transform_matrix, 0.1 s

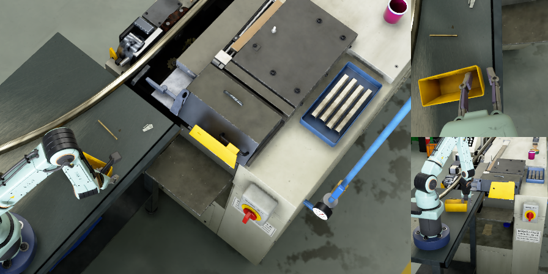R 319 -82 196, 48 12 -87, 21 -98 -3, 31. Camera -87 -580 1992, 34 19 -92, 63 -77 8
matrix: 0.851 0.207 0.483 0.319 0.167 -0.978 0.125 -0.082 0.498 -0.026 -0.867 0.196; gripper: 0.031

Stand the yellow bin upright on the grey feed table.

matrix: 0.851 0.207 0.482 0.319 0.168 -0.978 0.124 -0.082 0.497 -0.024 -0.867 0.204
